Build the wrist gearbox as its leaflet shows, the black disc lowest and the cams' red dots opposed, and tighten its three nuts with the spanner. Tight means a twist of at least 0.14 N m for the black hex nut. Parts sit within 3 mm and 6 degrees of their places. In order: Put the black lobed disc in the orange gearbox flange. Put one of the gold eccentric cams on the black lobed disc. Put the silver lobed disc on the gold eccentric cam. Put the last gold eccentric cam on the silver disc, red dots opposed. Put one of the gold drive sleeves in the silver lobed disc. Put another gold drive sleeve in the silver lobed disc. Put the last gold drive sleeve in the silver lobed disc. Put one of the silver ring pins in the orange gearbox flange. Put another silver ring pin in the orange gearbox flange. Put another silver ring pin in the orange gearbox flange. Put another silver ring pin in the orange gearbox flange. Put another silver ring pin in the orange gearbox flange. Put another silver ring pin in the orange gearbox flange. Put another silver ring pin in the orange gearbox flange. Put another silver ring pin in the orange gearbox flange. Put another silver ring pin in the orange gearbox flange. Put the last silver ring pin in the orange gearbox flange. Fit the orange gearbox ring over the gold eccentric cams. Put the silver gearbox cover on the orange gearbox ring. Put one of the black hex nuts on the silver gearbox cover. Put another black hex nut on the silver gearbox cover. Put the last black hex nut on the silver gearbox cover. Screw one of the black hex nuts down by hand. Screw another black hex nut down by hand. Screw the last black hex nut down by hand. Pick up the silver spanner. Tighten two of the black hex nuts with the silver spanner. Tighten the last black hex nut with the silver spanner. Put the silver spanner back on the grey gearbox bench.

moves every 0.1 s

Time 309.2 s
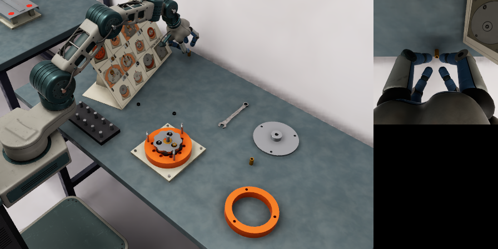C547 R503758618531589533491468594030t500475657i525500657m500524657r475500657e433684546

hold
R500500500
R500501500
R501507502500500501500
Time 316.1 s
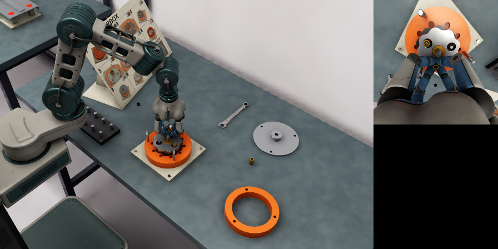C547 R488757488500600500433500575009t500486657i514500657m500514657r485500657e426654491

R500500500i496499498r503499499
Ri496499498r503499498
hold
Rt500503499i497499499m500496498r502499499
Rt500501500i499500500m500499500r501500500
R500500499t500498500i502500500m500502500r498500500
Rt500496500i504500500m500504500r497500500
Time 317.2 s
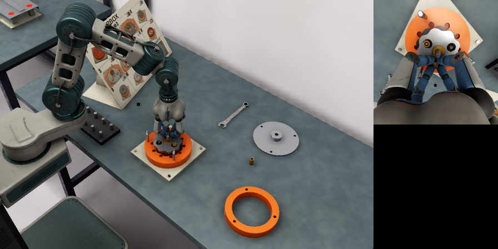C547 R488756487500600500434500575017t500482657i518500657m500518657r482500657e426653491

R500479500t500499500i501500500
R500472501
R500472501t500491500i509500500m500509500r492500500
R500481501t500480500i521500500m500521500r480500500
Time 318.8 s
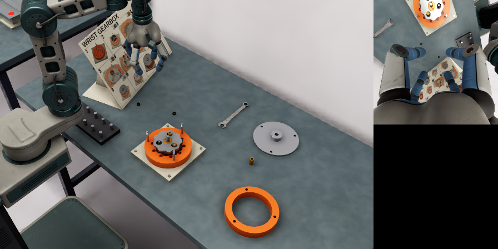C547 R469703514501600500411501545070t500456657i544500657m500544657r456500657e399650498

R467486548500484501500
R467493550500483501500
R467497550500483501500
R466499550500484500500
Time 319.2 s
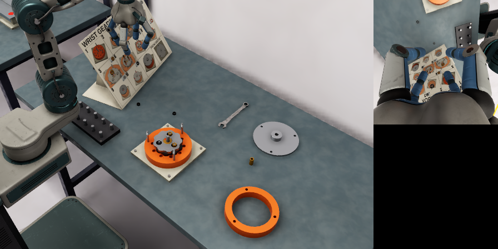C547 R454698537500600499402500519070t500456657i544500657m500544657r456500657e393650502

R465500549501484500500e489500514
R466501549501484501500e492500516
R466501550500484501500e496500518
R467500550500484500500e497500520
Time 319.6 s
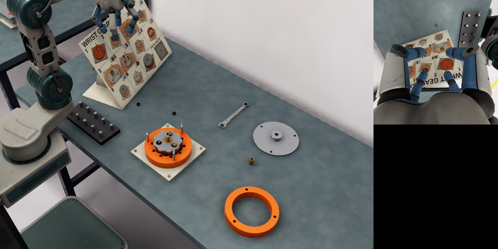C547 R439698558500600499400500496070t500456657i544500657m500544657r456500657e390650509

R466500549501484500500
R466500549501484500500
R471501548500485499500
R480502545499488497500
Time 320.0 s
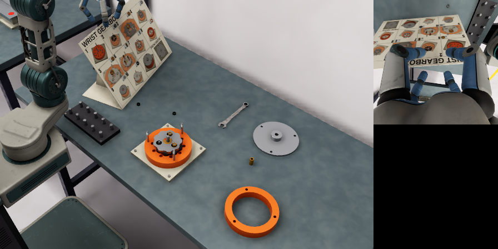C547 R426698579501600499404501473070t500456657i544500657m500544657r456500657e390650519

R491504542498492495500
R502505537497496493500
R509506531497499492500
R510506523497500493500
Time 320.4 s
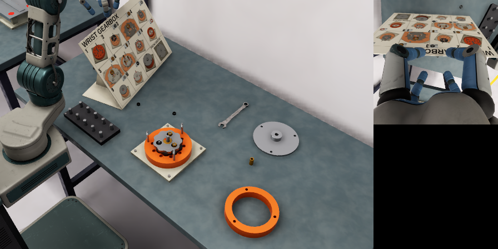C547 R425699595511599494407508465070t500456657i544500657m500544657r456500657e395656536

R509504515498500495500
R505502507
hold
hold
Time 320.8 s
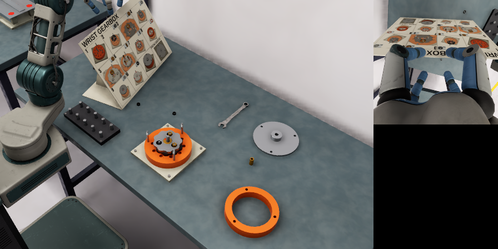C547 R427701599515599492407512465070t500456657i544500657m500544657r456500657e397660542

hold
hold
R501499500
hold
hold
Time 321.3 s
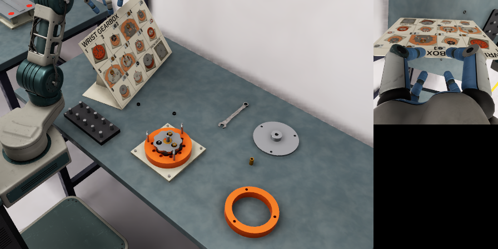C547 R427700599515599493407512465070t500456657i544500657m500544657r456500657e397660542

R504508497500501499500t500502500i498500500m500498500r502500500
R508515494t500512500i488500500m500488500r511500500
R510520493500500500500
R510521492t500512500i488500500m500488500r511500500
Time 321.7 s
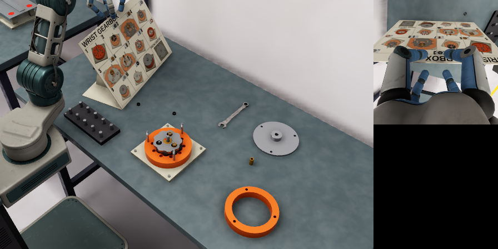C547 R430706597516598493407513465053t500465657i536500657m500536657r463500657e400660542

R510522491t500505500i495500500m500494500r510500500
R511522491t500505500i495500500m500495500r504500500
R510520492i496500500m500496500r505500500e508510506
R507517493t500503499i496500499m500496499r503500499e503510506
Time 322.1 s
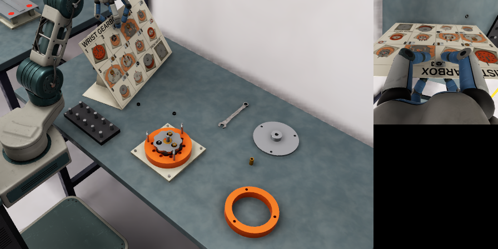C547 R434715594516598493407513465039t500472657i529500657m500530657r471500657e404664543

R503510496t500507497i489500496m500488496r511500496e501506504
Rt500512495i482500492m500481492r518500492
Rt500511496i483500493r517500493
Rt500505499i493500497m500492497r507500497
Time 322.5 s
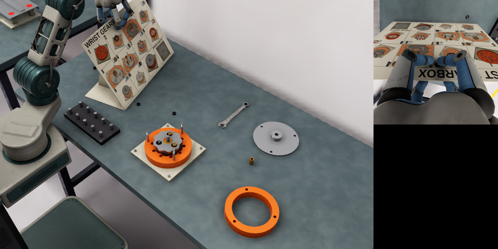C547 R435717593516598493407512465014t500482653i515500652m500515652r485500652e405665544

Rt500504499i493500497m500493497r507500497
Rt500501500i497500499m500497499r503500499
Rt500503500i495500499m500495498r505500499
Rm500495498
Rt500502499i494500498r505500498
hold
Rm500494497r505500497
hold
Rt500502499i493500496m500493496r506500496
R503499499500500501500t500504498i490500494m500490494r510500494
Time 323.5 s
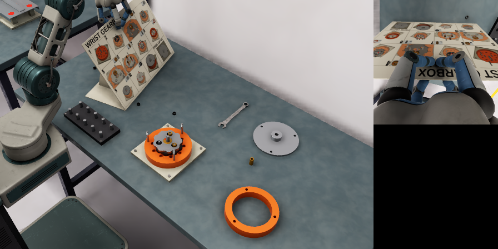C547 R435717593516598492407513465010t500485653i514500652m500514653r487500652e404665544

R507497497501500502500t500505497i488500493m500488493r512500493
R511494495502500503500
R513492493502500503500t500505498
R515491492502500504500
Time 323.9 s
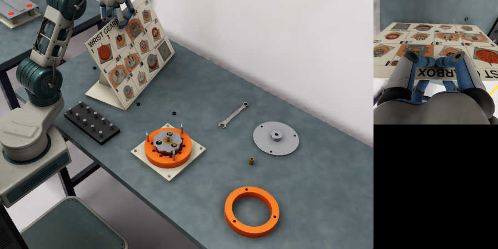C547 R439715591513599494407510465009t500486652i513500652m500513652r487500652e407663541

R516490492502500504500
R518490491502500503500i489501494
R518490491i489501494r510501494
R518489491501500501500i489501494r510501494
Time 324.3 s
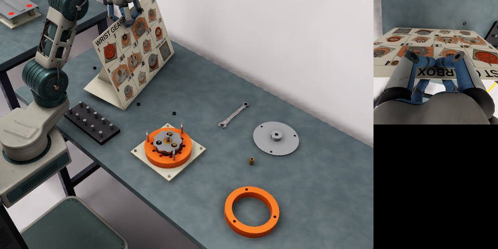C547 R446711587509600495406507465008t500486653i512500652m500513652r488500652e410660535

R518488490i489501494r510501494
R516485491i490501494r510501494
R512483494i490501494r510501494
R506482497i490501493r509501494
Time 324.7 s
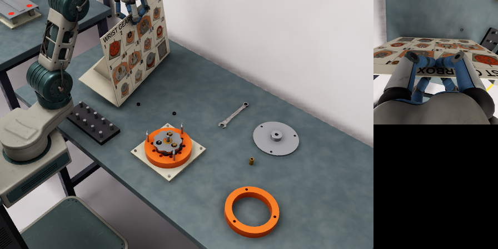C547 R452707584508600496406506466007t500486653i512500652m500512652r488500651e412658531

R502485499i489501493r509501494
R501489500i490501494r510501495
Ri490501494r510501494
Ri490501494r510501494
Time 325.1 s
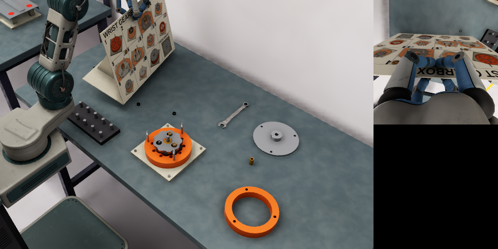C547 R454702584508600496406506465007t500486653i512500652m500512652r488500652e411658530

R499499500i490501494r509501494
Ri490501494r509501494
Ri490501494r509501494
Ri490501494r509501495
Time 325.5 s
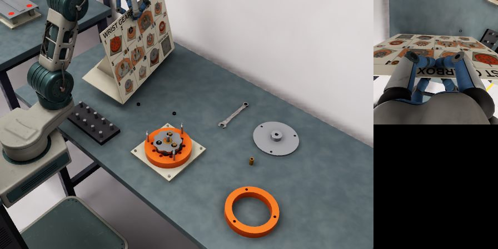C547 R453702584508600496406506465007t500486653i512500652m500512652r488500651e411658530

Ri489501494r509501495
Ri489501494r509501495
Ri489501493r510501494
Ri489501493r510501494
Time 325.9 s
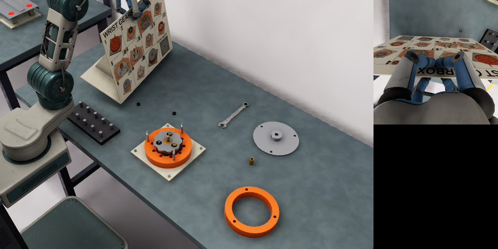C547 R453702584508600496406506465007t500486653i512500652m500512652r488500652e411658530

Ri489502493r510502494
Ri489502493r510502494
Ri489502493r510502494
R499499500501502500500i489502493r510502494
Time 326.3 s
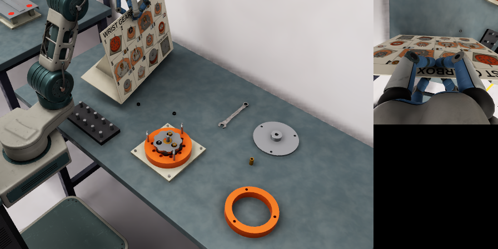C547 R453702584508600496406506465007t500486653i512500652m500512652r488500652e411658530

R498500500501505500500i489502493r510502494
R497499501501510501500i489502493r510502494
R496499503502514501500i489502493r510502494
R495499504502518501500i489502493r510502494
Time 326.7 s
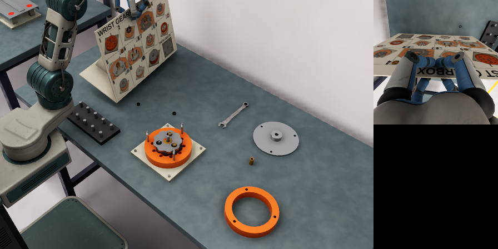C547 R452702584507600497403506478007t500486653i512500652m500512652r488500652e410658530

R494499503502523501500i489502493r510502494
R493500504503527501500i489502493r510502494
R492499505503530502500i489502493r510502494
R492499505502531502500i489502493r510502494
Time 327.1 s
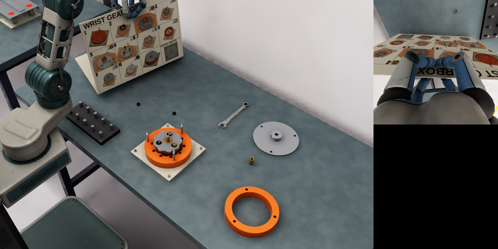C547 R449702586504600499401504517007t500486653i512500652m500512652r488500652e407657531

R492499505502531501500i489502493r510502494
R492499505502531501500i489502493r510502494
R491498505502531501500i489502493r510502494
R491499505503531500500t500503498i489502493r510502494
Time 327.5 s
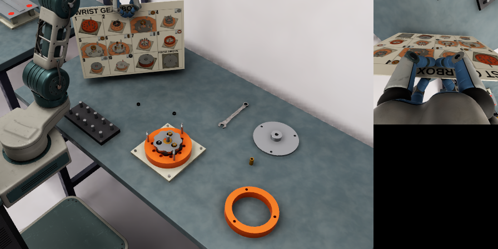C547 R446702589501600500419501559007t500486653i512500652m500512652r488500652e404657533

R491499505503531499500i489502493r510502494
R491499504503531499500i489502493r510502494e485499502
R492499505503530499500i489502493r510502494e485499503
R492499505503529499500i489502493r510502494
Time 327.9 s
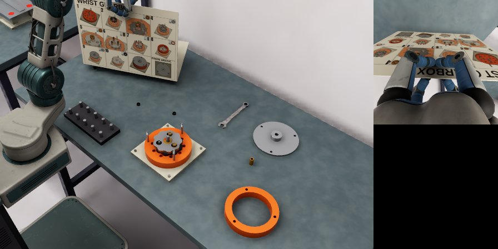C547 R442702591503600504454498589007t500486652i512500652m500512652r488500652e398656533

R492499504503527499500i489502493r510502494
R494500502503522500500i489502493r510502494
R495501503502518500500i489502493r510502494
R497505502501512500500i489503493r510503494
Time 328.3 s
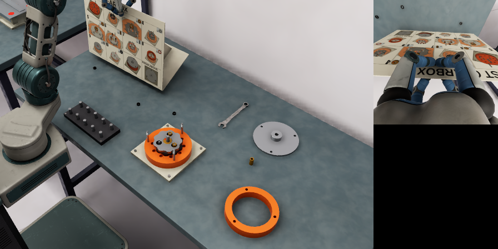C547 R440702593505600506486495599007t500486652i512500652m500512652r488500652e394656533

R498510501501507499500i489503493m500490495r510503494
R501514502501503499500i489503493r510503494
R504514505i489503493r510503494
R508511509500500500500t500503499i489503493m500490494r510503494
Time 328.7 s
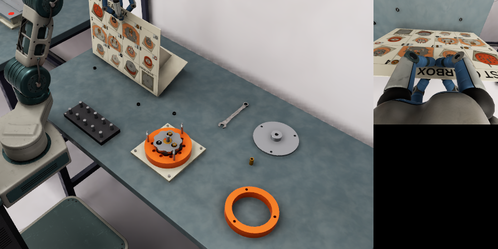C547 R440707594506600507493494600008t500486652i512500652m500512652r488500652e391658536

R511508511i489503493r510503494
R512506511i489503493r510503494
R512508512i489503494r510503494
R512509512i489503494r510503494
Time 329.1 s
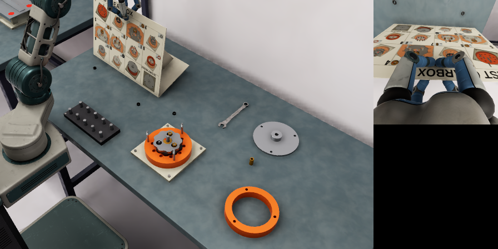C547 R444710599506600506493494600008t500486653i512500651m500513652r488500652e396661540

R512511512i489503494m500489493r511503493
R511512511i489503494r511503493
R510513511t500505498i490500495m500489493r510500494
R511515511
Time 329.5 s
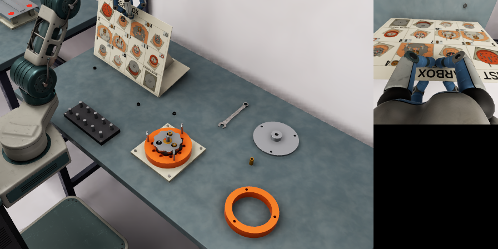C547 R449712603506600506493494600009t500486652i512500651m500514653r487500652e402665544

R511516511
R510515510
R508513509
R506510506
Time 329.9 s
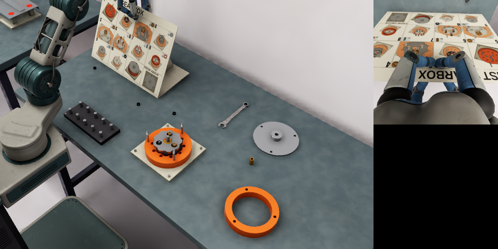C547 R452715607505600505493495600012t500486652i512500651m500516654r484500654e407669548

hold
hold
hold
R500500501500500500500
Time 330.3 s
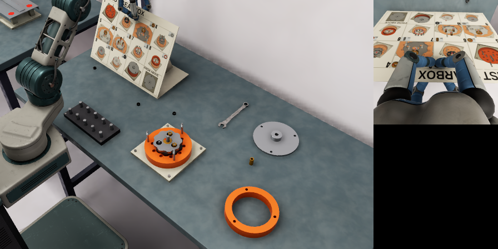C547 R452716607504600504493496600012t500486652i512500651m500517654r484500654e408669548

hold
hold
hold
hold
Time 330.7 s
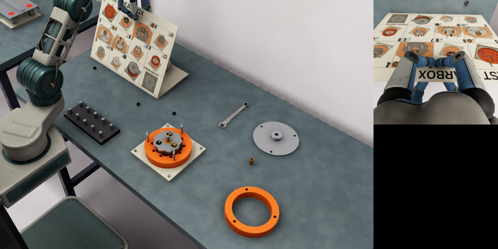C547 R452715606503600502493498600011t500486653i512500651m500516654r485500653e409670549

hold
R500499500500500500500
hold
hold
